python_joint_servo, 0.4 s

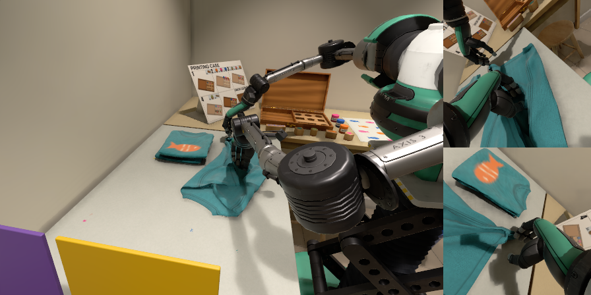R joints 84 72 -97 108 57 -52 51, 496 -313 46, -16 1 -99, 99 -5 -16, 40, tips 15 19 125, 21 74 125, 4 74 125, -13 75 121, -27 77 110. L joints 68 20 -85 90 74 -49 -21, 427 -112 16, 1 -1 -100, -8 100 -1, 18, tips 15 -31 124, 21 -64 125, 4 -64 125, -13 -59 122, -27 -61 109. Torso joints 236. Base. Camera 382 564 438, 17 -87 -47, -98 -22 5
right.servo_j([1.466, 1.263, -1.700, 1.885, 0.997, -0.913, 0.889])
right.gripper.move(0.040)
right.move_thumb(0.015, 0.019, 0.125)
right.move_index(0.021, 0.074, 0.125)
right.move_middle(0.004, 0.074, 0.125)
right.move_ring(-0.013, 0.075, 0.121)
right.move_little(-0.027, 0.077, 0.110)
left.servo_j([1.191, 0.344, -1.489, 1.565, 1.299, -0.848, -0.362])
left.gripper.move(0.018)
left.move_thumb(0.015, -0.031, 0.124)
left.move_index(0.021, -0.064, 0.125)
left.move_middle(0.004, -0.064, 0.125)
left.move_ring(-0.013, -0.059, 0.122)
left.move_little(-0.027, -0.061, 0.109)
torso.move(0.236)
base.move(0.000, 0.000, 0.000)

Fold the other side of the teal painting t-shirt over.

right.servo_j([1.430, 1.240, -1.710, 1.855, 0.962, -0.876, 0.909])
right.move_thumb(0.015, 0.020, 0.125)
left.servo_j([1.190, 0.343, -1.492, 1.561, 1.298, -0.849, -0.364])
left.gripper.move(0.019)
left.move_thumb(0.015, -0.030, 0.125)
